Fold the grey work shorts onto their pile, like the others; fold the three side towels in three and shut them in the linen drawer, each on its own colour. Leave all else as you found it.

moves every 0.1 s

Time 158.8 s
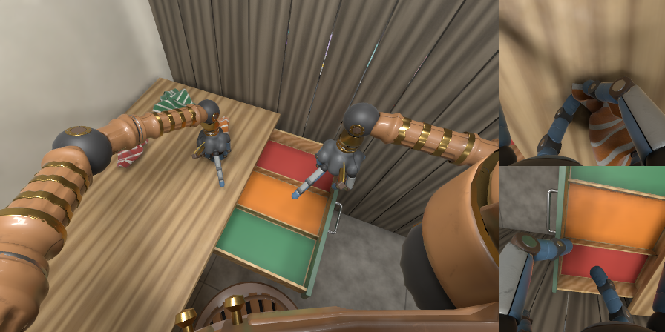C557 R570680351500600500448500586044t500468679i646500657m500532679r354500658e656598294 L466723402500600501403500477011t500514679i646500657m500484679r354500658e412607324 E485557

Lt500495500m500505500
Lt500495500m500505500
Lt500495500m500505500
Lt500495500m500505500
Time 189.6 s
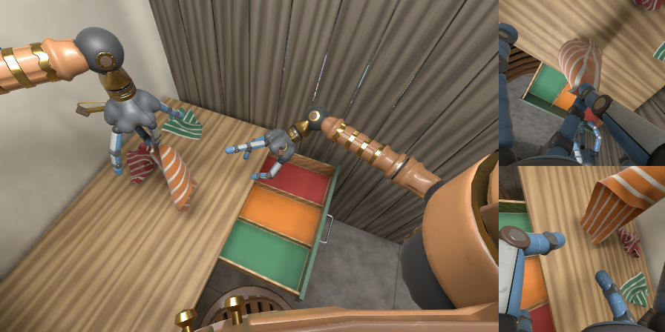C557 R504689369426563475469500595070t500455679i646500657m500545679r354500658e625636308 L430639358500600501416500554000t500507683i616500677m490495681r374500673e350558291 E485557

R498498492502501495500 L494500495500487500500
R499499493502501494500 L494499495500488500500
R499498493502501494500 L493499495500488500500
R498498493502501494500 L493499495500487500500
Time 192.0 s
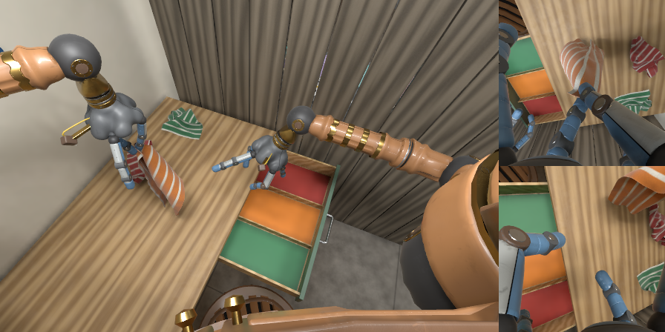C557 R503688359449585487473499596070t500455679i646500657m500545679r354500658e630623316 L421640352500600500401500487000t500507682i616500677m489495680r374500673e344557282 E485557

hold
hold
R501499498 L501499499
R502499498 L502499500 B500500502
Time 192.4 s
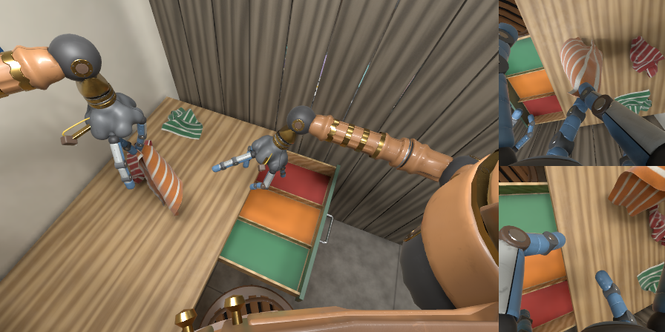C557 R503688359449585487473499596070t500455679i646500657m500545679r354500658e630623316 L421640352500600500401500487000t500507682i616500677m489495680r374500673e345557282 E485557

R504499499500501500500 L504499501 B500500504
R505499499 L505499501500501500500 B500500506
R507500499500501500500 L507499502500502500500 B500500507
R509500498500502500500 L508499504500502500500 B500500508
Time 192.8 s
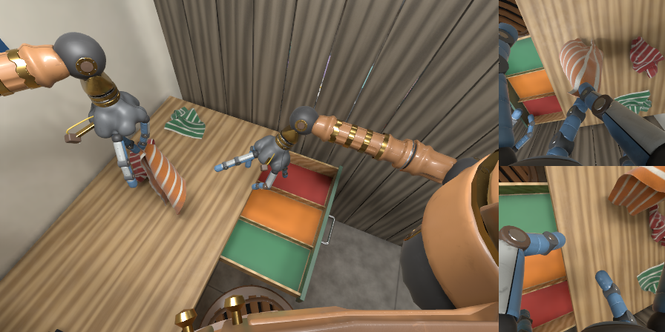C557 R506688359449585487474499597070t500455679i646500657m500545679r354500658e631623315 L423639353500600500401500488000t500507682i616500677m489495680r374500673e346557284 E485557

R510499498500502500500 L510499505501502500500 B500500510
R511499498500502500500 L512499505501502500500 B500500512
R513499498500503500500 L513499505500503500500 B500500514
R515499498500503500500 L513499506500503500500 B500500515
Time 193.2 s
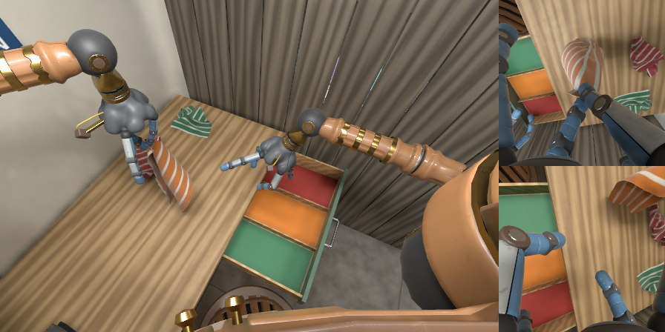C557 R511688359448585489478499598070t500455679i646500657m500545679r354500658e635623310 L428639356500600500400500492000t500507682i616500677m489495680r374500673e349558289 E485557

R515499498500503499500 L515499507501503500500 B500500516
R516500497500504499500 L516500507501503500500 B500500517
R517500497500504500500 L518500508500504499500 B500500518
R519499497500504500500 L519499508500504499500e515500518 B500500519
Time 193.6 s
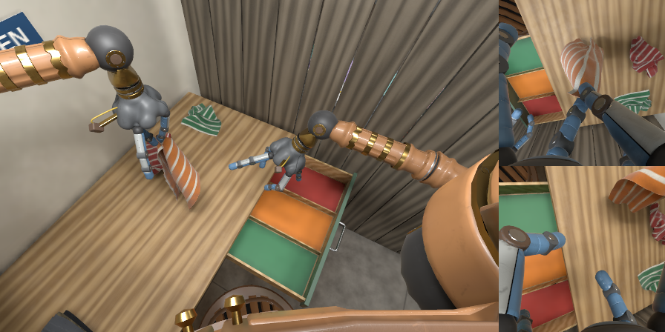C557 R518688359448585492484499599070t500455679i646500657m500545679r354500658e640623303 L435640360500600500400500497000t500507682i616500677m489495680r374500673e354560295 E485557

R519499496500504500500 L520499508501504500500 B500500521
R520499495500504500500 L520499508501504500500 B500500522
R520499495500504500500 L520499507500504500500 B500500522
R521499495500504500500e511495486 L522499507500504500500 B500500522
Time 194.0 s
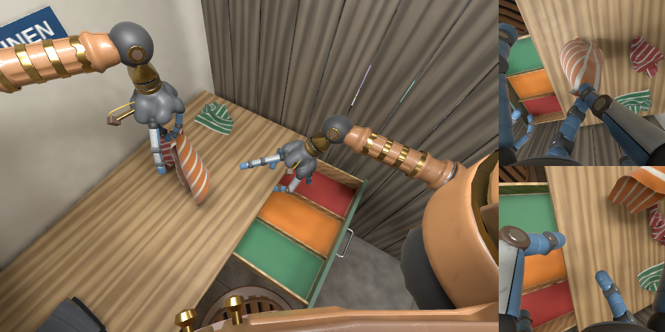C557 R527689357447585496490499599070t500455679i646500657m500545679r354500658e645622294 L444640365500600500400500504000t500507682i616500677m489495680r374500673e361560303 E485557

R521500495500504500500 L523499508501505500500e519501518 B500500523
R521499494500505500500 L523499507501505500500e519498517 B500500523
R521499493500505500500 L523499507500505499500 B500500523
R521499492500504499500 L523499506500505499500 B500499523
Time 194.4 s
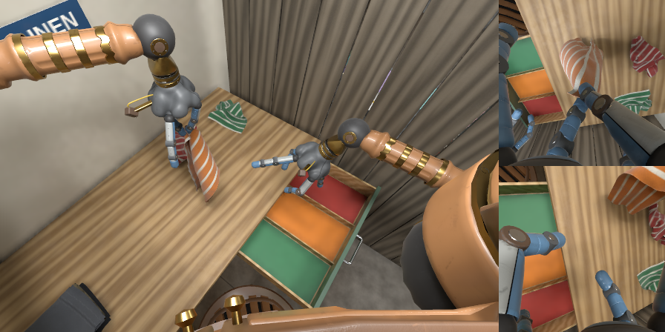C557 R537687355447585500497498600070t500455679i646500657m500545679r354500658e650619284 L455639369500600500401500511000t500507682i616500677m489495680r374500673e369559311 E485557

R521499492499504499500 L522499505501504500500 B500499524
R521499492499505500500 L523499505501504500500 B500500524
R520500492500505500500 L523499505501505500500e521500515 B500500523
R519499492500504500500 L522499505500505500500e521498514 B500500522
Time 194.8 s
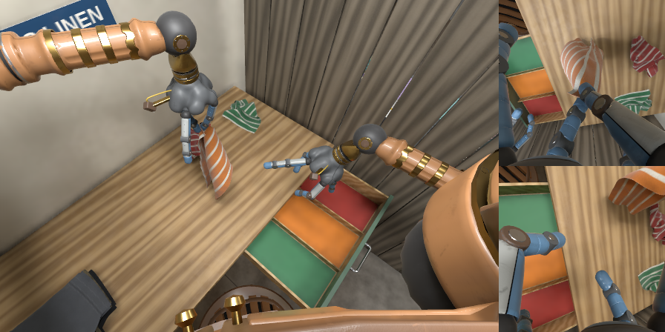C557 R546688352447585503505499600070t500455679i646500657m500545679r354500658e654617273 L466639372500600500402500518000t500507682i616500677m489495680r374500673e377560317 E485557

R519499492500504500500e506493481 L522499504500504499500 B500500522
R519499491500504500500 L522499503501504499500 B500500522
R518499491500504500500 L521499502501504500500 B500500521
R516500491500504500500e506490487 L520501502500504500500 B500500520
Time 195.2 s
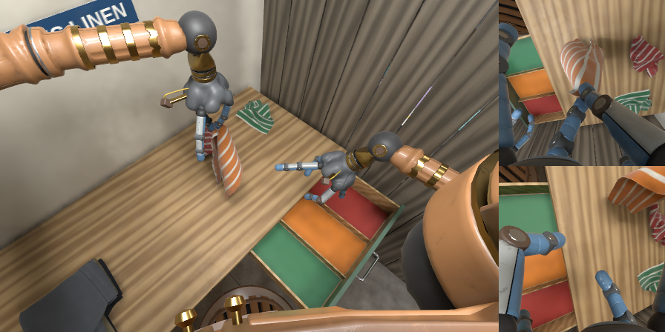C557 R555688349447585507511499599070t500455679i646500657m500545679r354500658e656615263 L476640374500600500403500525000t500507682i616500677m489495680r374500673e385560322 E485557

R515499492500504499500e512477495 L519499502500504499500 B500500519
R515499492500503499500e514469501 L518499501501503500500 B500500518
R514499492500503500500e513468502 L516499501501503500500 B500500516
R512499492500503500500e511470501 L515499500501503500500 B500500515
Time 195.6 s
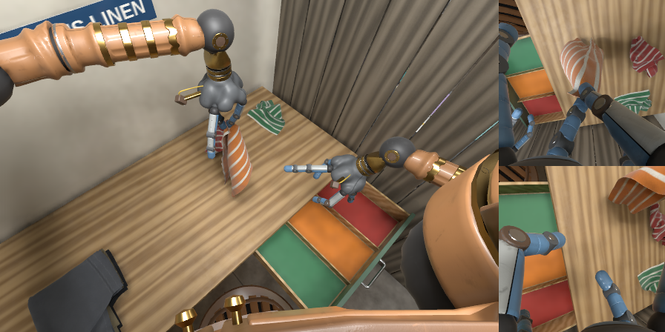C557 R562688346448585510517499599070t500455679i646500657m500545679r354500658e662602261 L484640375500600500405500530000t500507682i616500677m489495680r374500673e393560326 E485557

R511499492500503500500e508474502 L513499500500503500500 B500500514
R510499493500502500500e507477502 L512499499500503499500 B500500513
R508499494500502500500e505481502 L510499499 B500500511
R507499494500502500500e504484502 L509499499501501500500 B500500509
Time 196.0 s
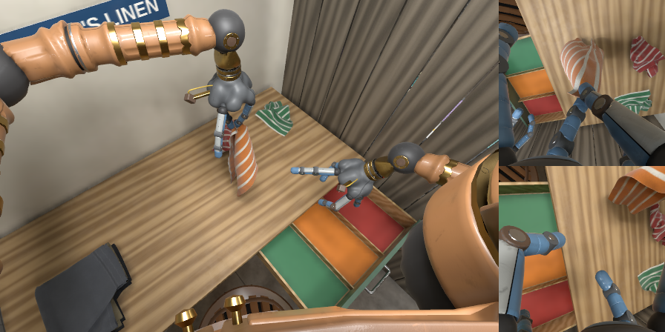C557 R567689344449585512521499598070t500455679i646500657m500545679r354500658e665592260 L490640376500600500406500534000t500507682i616500677m489495680r374500673e397561328 E485557

R506499495e504487502 L508499499500502500500 B500500507
R505499496500501500500e503491502 L506499499 B500500506
R503499497e502493502 L504498499 B500500505
R501499497e501496502
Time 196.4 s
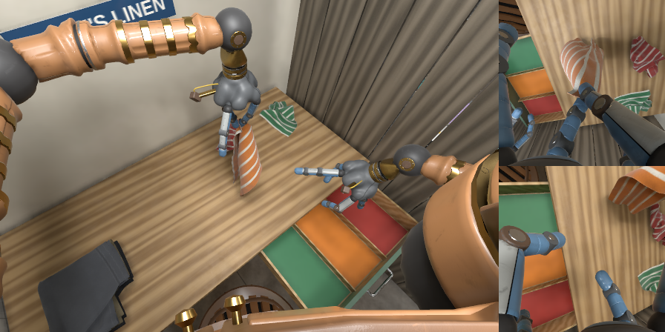C557 R569688343449585512522499597070t500455679i646500657m500545679r354500658e666587260 L493640376500600500406500535000t500507682i616500677m489495680r374500673e400561329 E485557

Re500499502 L500499498
hold
L499499498
hold
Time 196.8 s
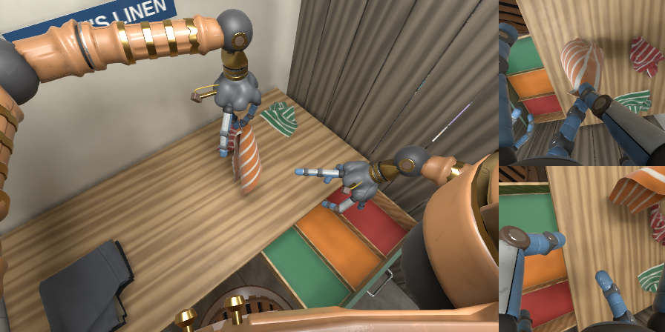C557 R569689342449585512522499598070t500455679i646500657m500545679r354500658e666587260 L494640376500600500406500535000t500507682i616500677m489495680r374500673e400561329 E485557

hold
hold
hold
hold
hold
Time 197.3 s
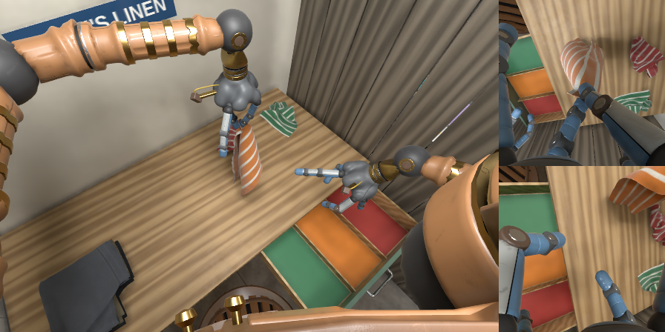C557 R569689343449585512522499598070t500455679i646500657m500545679r354500658e666587260 L493640376500600500406500535000t500507682i616500677m489495680r374500673e400561329 E485557

hold
hold
R497500499500500501500t500502500m500499500e500498507 L498498498500497500500
R494500500500499502500t500505500m500495500e501495511 L496497497500493500500
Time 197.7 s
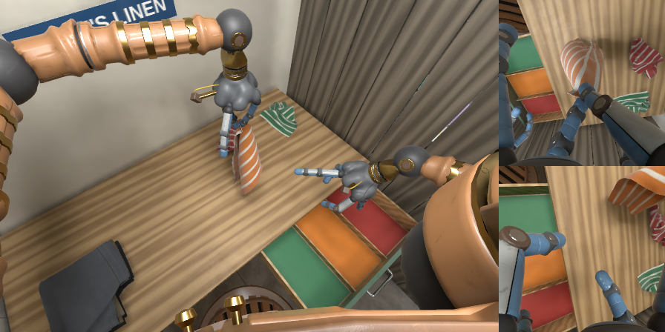C557 R568689343448584512522500598068t500456679i646500657m500544679r354500658e666586261 L493640376500600500405500532000t500507682i616500677m489495680r374500673e400561329 E485557

R492501502501499503500e500497513 L495496497500489500500
R491503504501499505500t500503499m500497499e499500513 L494494496500486500500
R491503504501498505500t500509497i496500504m500488496r505500504e498501513 L493493496500485500500
R490502504501499505500t500501500i500499500m500499500r500500499e498502513 L492493496500484500500
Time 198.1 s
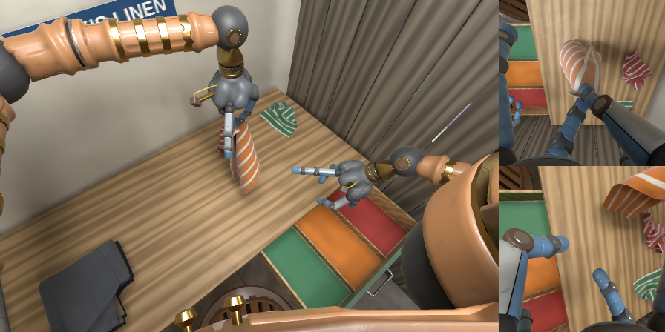C557 R564691345442581512520500598051t500464677i644500659m500535677r357500660e666586266 L491638375500600500401500511000t500507682i616500677m489495680r374500673e398560328 E485557

R489502503500499505500t500498501i501500499r499500499e498504512 L492493496500484500500
R490502503500498505500m500505502e498506511 L492493496500485500500
R490501503501499505500 L493492496500486500500
R489502502501499505500 L493493496500485500500
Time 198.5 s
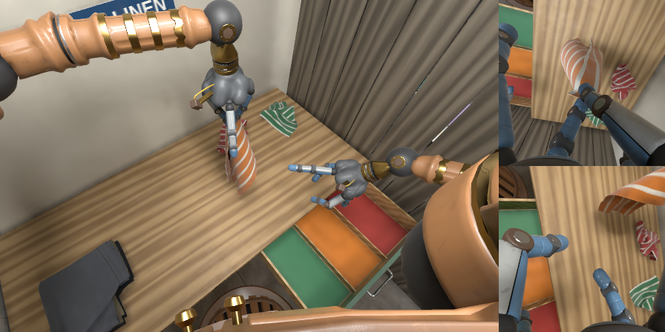C557 R560691347436576511518501598059t500460679i646500657m500539678r354500657e665587269 L488634374500600500401500487000t500506682i616500677m489495680r374500673e395557327 E485557

R489502502501499505500 L492493496500485500500
R490502502501499504500 L492493495500485500500
R490502503501498504500 L493493495500485500500e497493498
R490502504500498505500 L494494496500485500500
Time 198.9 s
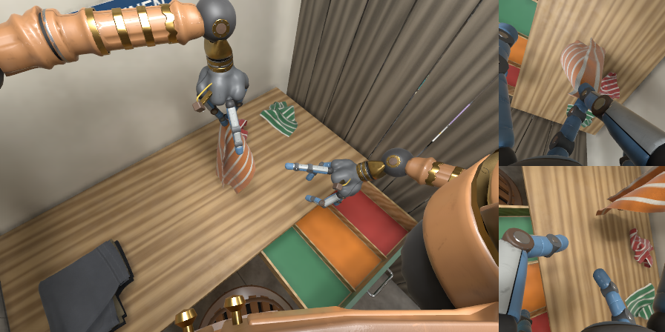C557 R555692349430571510515501599059t500460679i646500657m500540678r354500657e663595268 L485632373500600500407500464000t500506682i616500677m488495680r374500673e392555326 E485557

R489502504500499505500 L494494496500485500500
R490502503501499505500 L493493496500485500500
R490502503501499505500 L493493496500485500500
R489503503501499505500 L493493495500485500500
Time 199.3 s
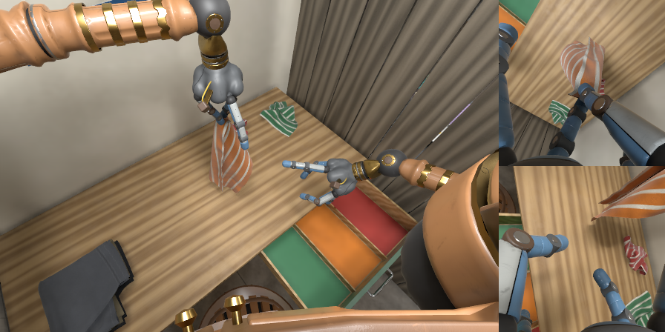C557 R551693351424565509513502599059t500460679i646500657m500540679r354500657e661603267 L482629372500600500418500443000t500506682i616500677m488496680r374500673e390553324 E485557

R489503503500499505500 L493493495500485500500e496496498
R489502503500499505500 L493493496500485500500e497494498
R489502503501498504500 L493493496500485500500e496494497
R489503503501499504500 L493493496499485500500e496496497
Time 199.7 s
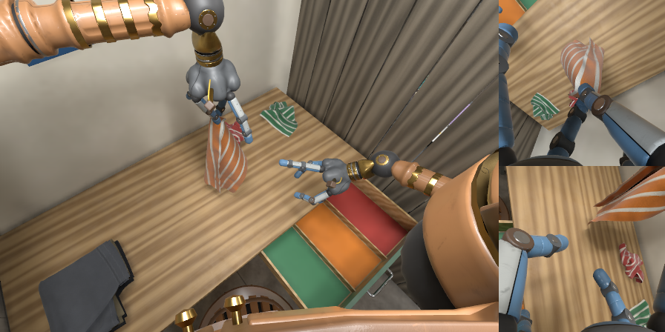C557 R546695353420559507511502599059t500460679i646500657m500540679r354500657e657611268 L480626370500600500434500425000t500506682i616500677m488496680r374500673e387551323 E485557

R489502503501499505500 L493492496500485500500e496495497
R490503503501499505500 L492492496500485500500e495496497
R490503504500499505500 L493493496500486500500e497496498
R489503504500498505500 L494494497500485500500e497496498
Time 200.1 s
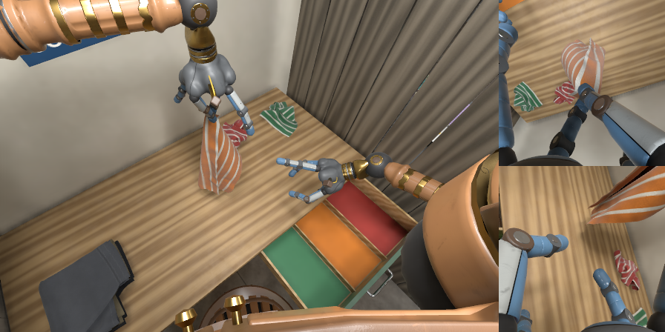C557 R542697355415552506509503600059t500460679i646500657m500540679r354500657e653619268 L477624369500600500453500412000t500506682i616500677m487496680r374500673e385549321 E485557

R489503503501498504500 L494494496500485500500e497497498
R489502503501499504500 L493493495500485500500e496496497
R489502503500499505500 L492493494500485500500e495495496
R490503503500499505500 L492492495500485500500e495495496
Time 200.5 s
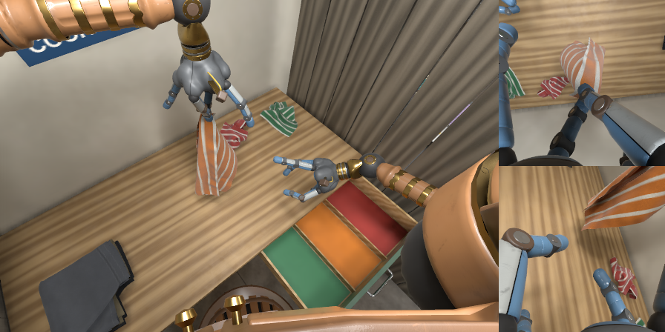C557 R537698357411546504506503600059t500460679i646500657m500540679r354500657e648626269 L474621368500600500476500403000t500505682i616500677m487496680r374500673e382546319 E485557

R489502503501499505500 L493492496500485500500e497495497
R489502504501499505500 L493493496500485500500e497496497
R490503504501499504500 L493493497500485500500e497496497
R489503504501499504500 L493493497500485500500e497495497
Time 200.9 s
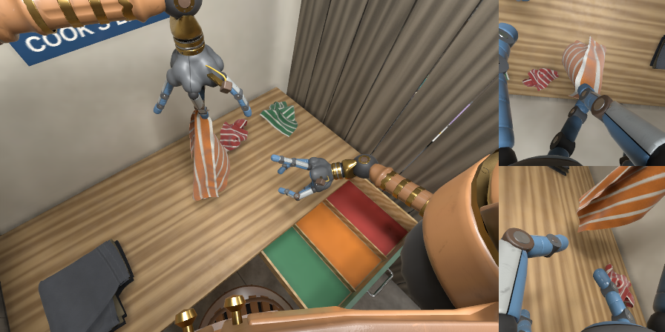C557 R533699359408539503504502600059t500460679i646500657m500540679r354500657e644633270 L471618367500600500500500400000t500505682i616500677m487496679r374500673e380543317 E485557

R489502503500499505500 L493494496500485500500e497495497
R489502502500499505500 L493494495500485500500e497495497
R490502503501499504500 L493493495500485500500e497495497
R489501503501498505500 L493493495500485500500e497495497
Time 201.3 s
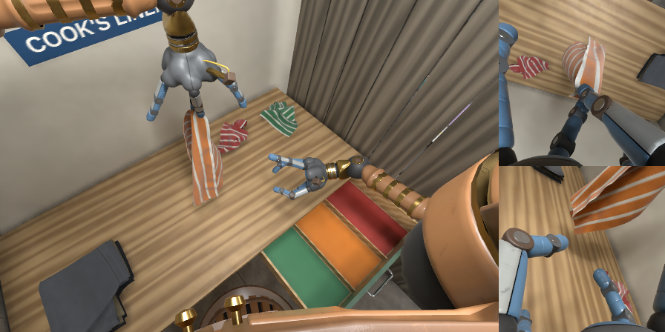C557 R528700361405532501502501600059t500460679i646500657m500540679r354500657e638639272 L469615366500600500524500403000t500505681i616500677m486496679r374500673e378540315 E485557

R490502503501498505500 L493493495500485500500e496495496
R490503503500499504500 L493493496500485500500e497494496
R489502503500499505500 L493493496499486500500e497494497
R489502503501499505500 L493493496499486500500
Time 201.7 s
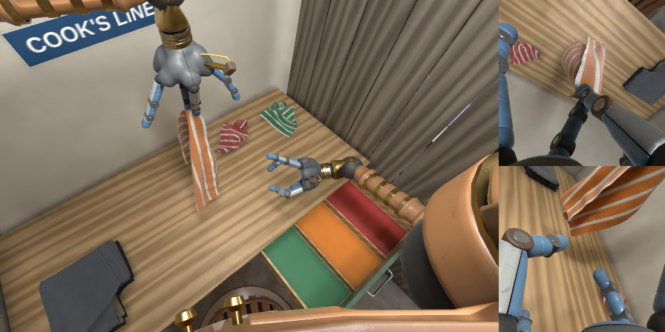C557 R524702363403524499499501600059t500460679i646500657m500540679r354500657e632644275 L466613365500600500545500411000t500505681i616500677m486497679r374500673e376538313 E485557

R489503503501499504500 L493493496500485500500
R489503503500499504500 L493493496500485500500
R490503503500499505500 L493492496500485500500
R490503503501499505500 L494493496500485500500
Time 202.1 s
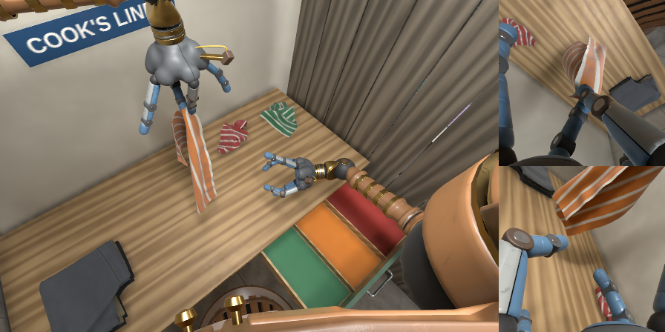C557 R519703365401517497497500600059t500460679i646500657m500540679r354500657e626649277 L464610364500600500565500424000t500504681i616500677m486497679r374500673e374535310 E485557

R492502502501499504500 L495495497500488500500e499493496
R494501501 L496496497500492500500e500494497
R497499500500500501500 L497497498500496500500
hold
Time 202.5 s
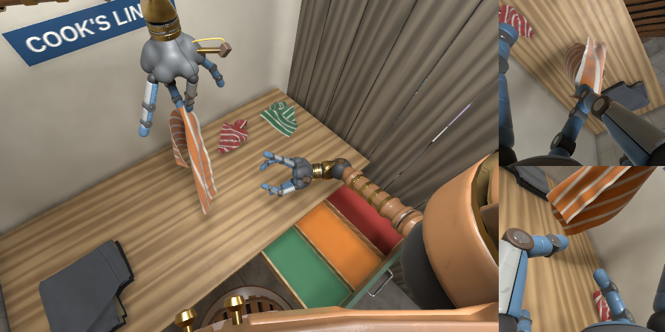C557 R517703366401514496496500600059t500460679i646500657m500540679r354500657e623651279 L462608363500600500573500432000t500504681i616500677m486497679r374500673e373532309 E485557

R499499499
hold
hold
hold
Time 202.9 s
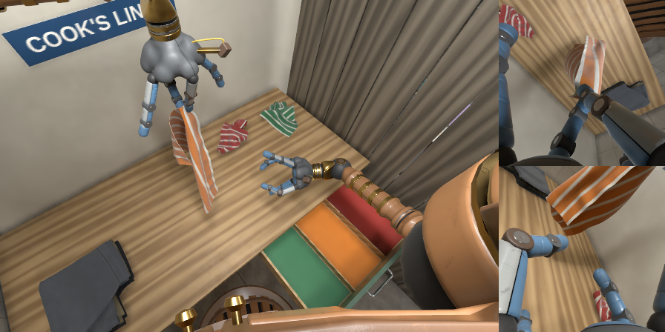C557 R517703366401514497496500600059t500460679i646500657m500540679r354500657e622651279 L462609363500600499573500432000t500504681i616500677m486497679r374500673e373532309 E485557

hold
L498499497
hold
hold
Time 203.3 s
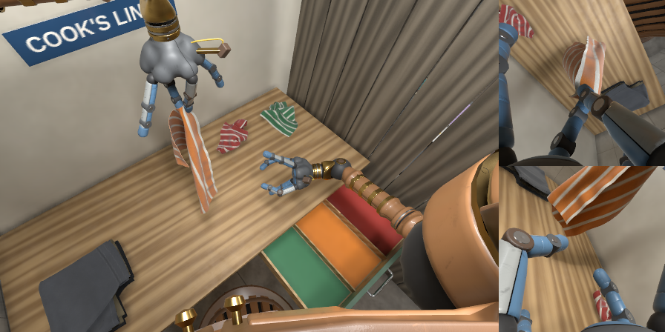C557 R517703366401514497497500600059t500460679i646500657m500540679r354500657e622651279 L462609363500600500573500431000t500504681i616500677m486497679r374500673e373532309 E485557

hold
R499499499
hold
hold
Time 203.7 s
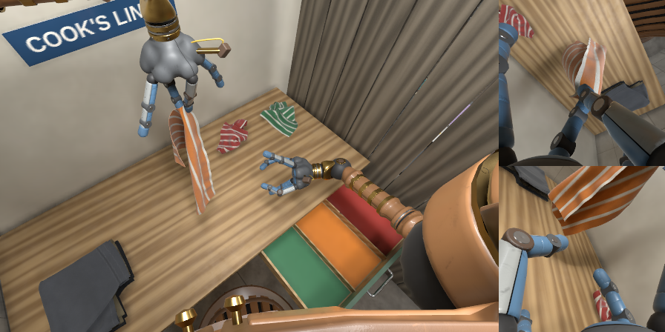C557 R517703366401514497497500600059t500460679i646500657m500540679r354500657e622651279 L462609363500600499573500431000t500504681i616500677m486497679r374500673e373532309 E485557

R499499498
hold
hold
hold
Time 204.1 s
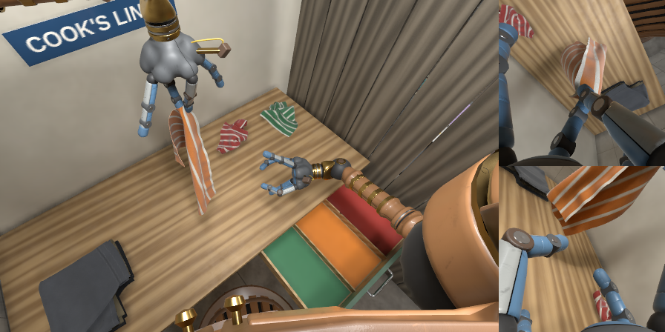C557 R517703366401514497497500600059t500460679i646500657m500540679r354500657e622651279 L462609363500600499573500431000t500504681i616500677m486497679r374500673e373532309 E485557

hold
hold
hold
hold
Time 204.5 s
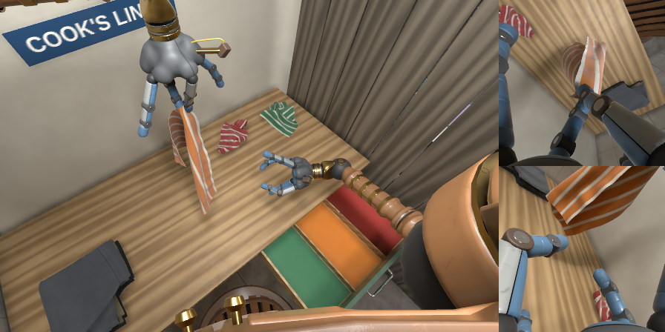C557 R517703366401514497497500600059t500460679i646500657m500540679r354500657e622651279 L462609363500600499573500431000t500504681i616500677m486497679r374500673e373532309 E485557

hold
hold
hold
hold
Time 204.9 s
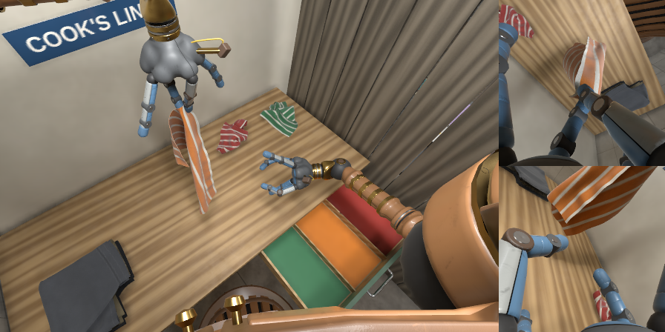C557 R517703366401514497497500600059t500460679i646500657m500540679r354500657e622651279 L462609363500600499573500431000t500504681i616500677m486497679r374500673e373532309 E485557

hold
hold
hold
hold
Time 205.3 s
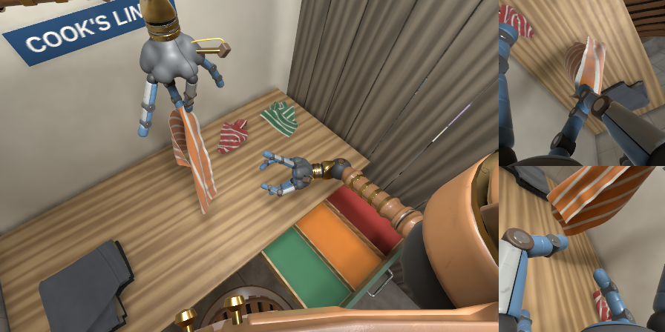C557 R517703366401514497497500600059t500460679i646500657m500540679r354500657e622651279 L462609363500600499573500431000t500504681i616500677m486497679r374500673e373532309 E485557

hold
hold
hold
hold
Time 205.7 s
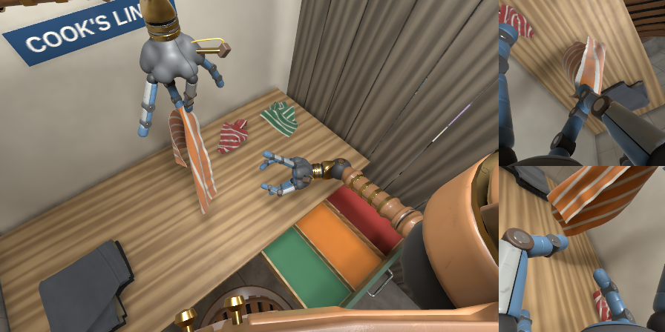C557 R517703366401514497497500600059t500460679i646500657m500540679r354500657e622651279 L462609363500600499573500431000t500504681i616500677m486497679r374500673e373532309 E485557

hold
hold
hold
hold
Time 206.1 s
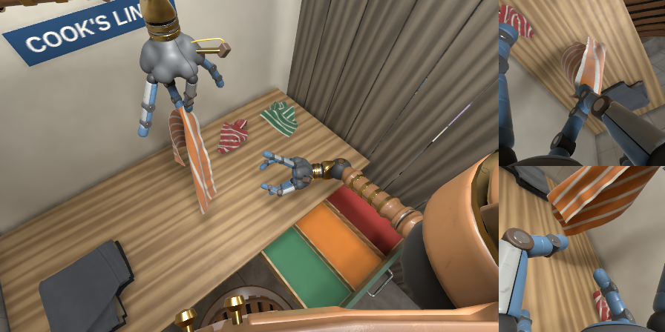C557 R517703366401514497497500600059t500460679i646500657m500540679r354500657e622651279 L462609363500600499573500431000t500504681i616500677m486497679r374500673e373532309 E485557

hold
hold
hold
hold
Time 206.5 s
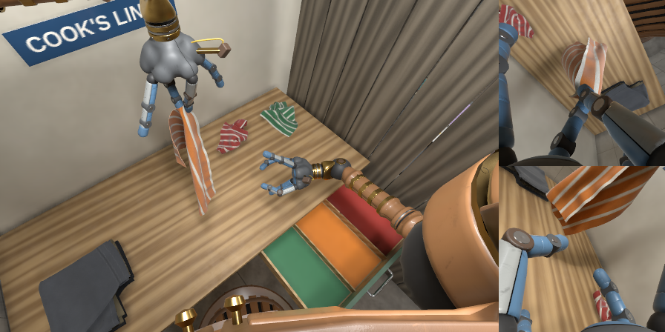C557 R517703366401514497497500600059t500460679i646500657m500540679r354500657e622651279 L462609363500600499573500431000t500504681i616500677m486497679r374500673e373532309 E485557

hold
hold
hold
hold
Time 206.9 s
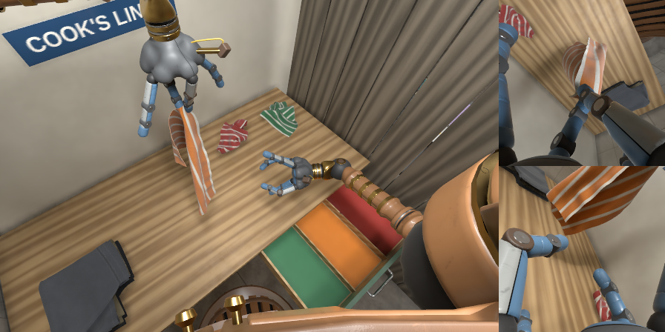C557 R517703366401514497497500600059t500460679i646500657m500540679r354500657e622651279 L462609363500600499573500431000t500504681i616500677m486497679r374500673e373532309 E485557

hold
hold
hold
hold
